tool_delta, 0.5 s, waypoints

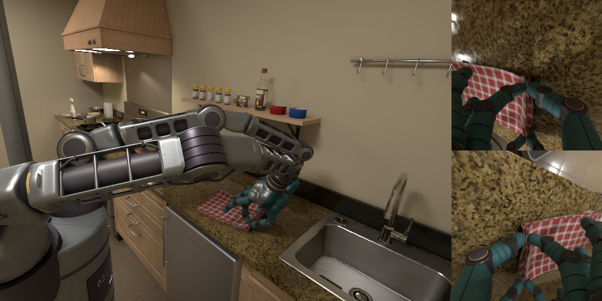R 160 623 918, -27 92 29, -82 -38 43, 1, tips 0 -16 232, 37 124 232, 0 13 234, -37 124 232. L 252 622 1072, -33 93 19, 80 38 -47, 0, tips 0 16 232, 37 -125 232, 0 -13 235, -37 -125 232. Camera 669, 2 31 95, 100 -7 0

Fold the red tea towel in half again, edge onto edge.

R498500501501500499499t500510495m500485494r500501500 L501500501500500500499t500489495i500500500m500518492
